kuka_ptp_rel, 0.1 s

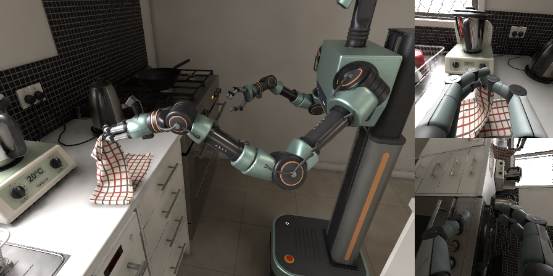R joints -8 28 133 60 -49 -25, 498 -141 980, 71 66 -26, 19 18 97, 52, tips 0 -35 146, 12 34 147, -12 34 147. L joints 41 32 82 35 -50 85, 772 449 1103, 97 0 -26, 0 -100 0, 0, tips 0 1 141, 12 2 142, -12 -7 146. Torso joints 643. Camera 345 1008 1432, 20 -85 -49, -97 -22 -2

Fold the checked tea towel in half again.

R: GRIP(52.2)
L: PTP_REL {A1 -0.49, A2 -0.88, A3 0.24, A4 -1.51, A5 0.75, A6 1.04}
